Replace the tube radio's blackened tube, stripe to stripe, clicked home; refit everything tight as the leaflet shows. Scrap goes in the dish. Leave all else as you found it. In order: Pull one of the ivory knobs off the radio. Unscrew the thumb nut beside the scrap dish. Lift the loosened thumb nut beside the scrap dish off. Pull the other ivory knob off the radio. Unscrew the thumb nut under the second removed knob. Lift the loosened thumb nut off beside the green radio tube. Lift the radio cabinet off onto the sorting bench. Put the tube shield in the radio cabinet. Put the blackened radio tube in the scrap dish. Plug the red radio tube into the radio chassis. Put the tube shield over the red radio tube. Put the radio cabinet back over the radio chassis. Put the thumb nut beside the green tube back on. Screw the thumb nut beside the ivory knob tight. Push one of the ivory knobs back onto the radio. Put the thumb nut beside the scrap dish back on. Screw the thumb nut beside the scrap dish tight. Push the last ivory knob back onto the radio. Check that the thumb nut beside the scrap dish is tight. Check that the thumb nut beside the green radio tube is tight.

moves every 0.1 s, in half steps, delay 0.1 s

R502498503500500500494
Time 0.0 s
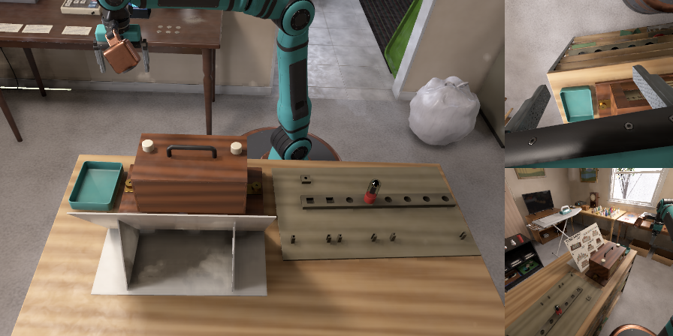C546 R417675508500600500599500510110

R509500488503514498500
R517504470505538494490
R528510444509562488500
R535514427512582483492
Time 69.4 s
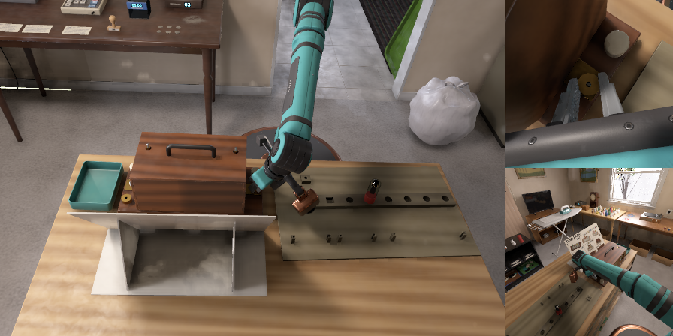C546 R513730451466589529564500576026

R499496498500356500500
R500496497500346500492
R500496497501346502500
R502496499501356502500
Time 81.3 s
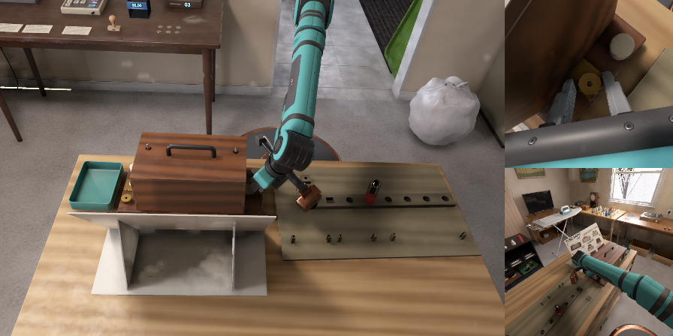C546 R513729450467589531569500572037

R500498500500410500500
R499498498500368500500
R500498497500348500500
R500498497501344502500
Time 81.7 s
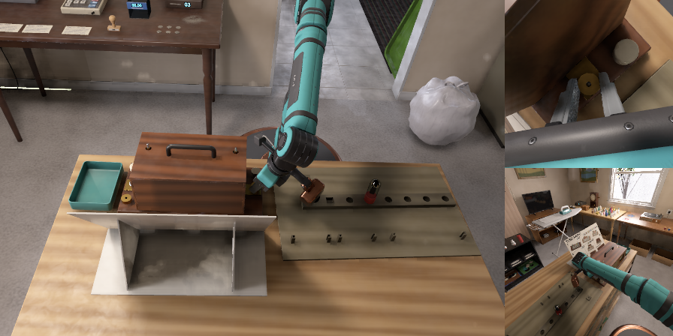C546 R513729450458590514533501594027

R500498497501350502500
R502498499501362502500
R502498499501372502500
R500496500500400503500
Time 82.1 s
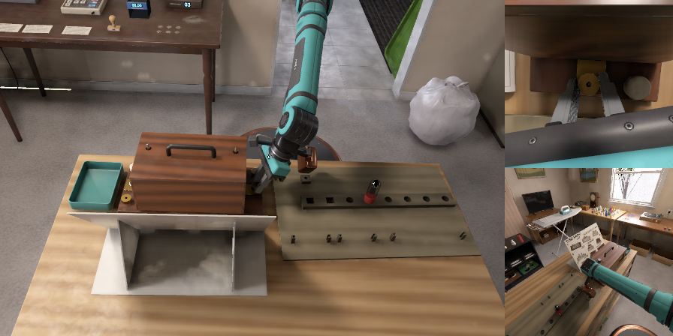C546 R512729450459590484466501594027

R500496500500438503514
R500496503501490504510
R500498503501542502500
R498498504501582502500
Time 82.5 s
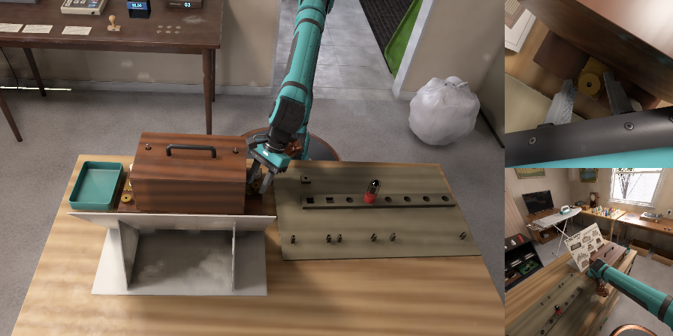C546 R513729450467589469432501573037

R498498504500612500500
R498498504501628502500
R499496506501642502500
R501498504501654502500
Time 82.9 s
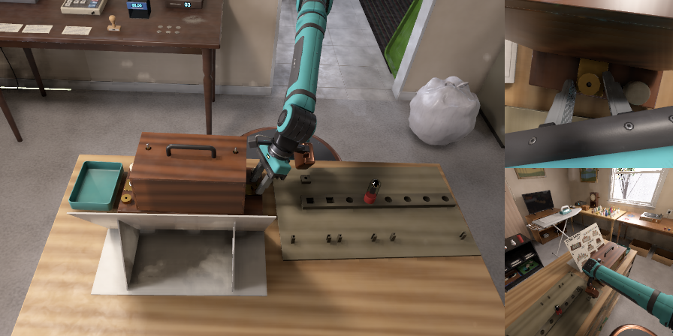C546 R512730450457590491481500598037

R502496506501656502500
R502498506501648502500
R502498506501614502500
R501498504501568502482
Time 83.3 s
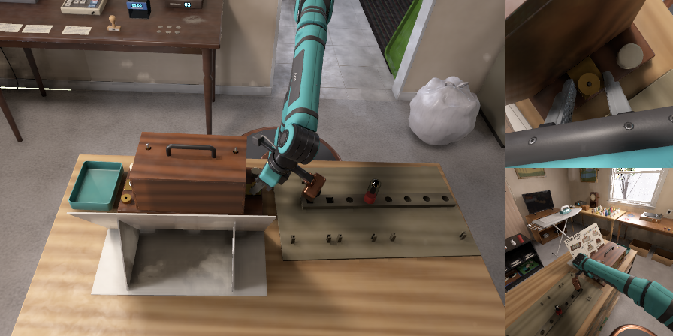C546 R512729450461590521548500588037

R501498502501504502500
R501496502500442500500
R500496500500390500500
R499496498500356500500
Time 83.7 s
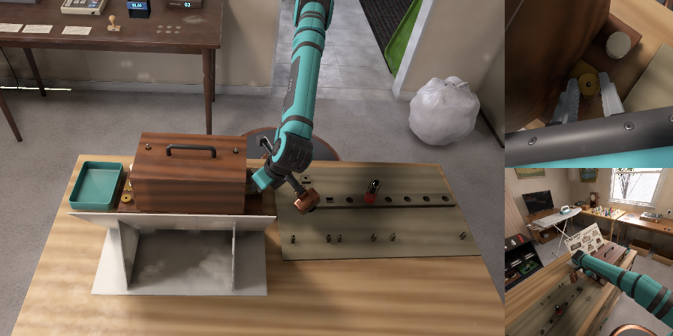C546 R513730451466589529564500577027

R500496497501346502500
R500496497501346502490
R502496499501356502500
R502496499501366502500
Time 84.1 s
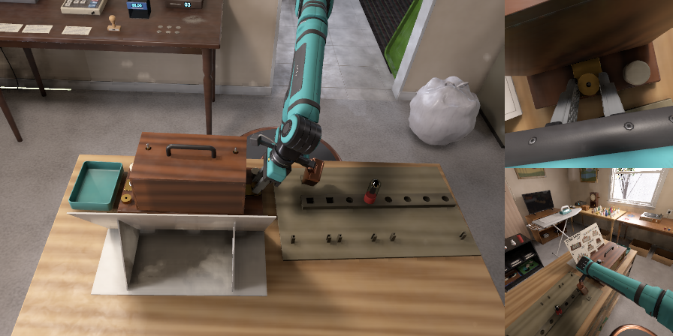C546 R512730450455589497495501600027

R503496500501380502500
R501496502501414504500
R501496502501456504515
R500496503501512504510
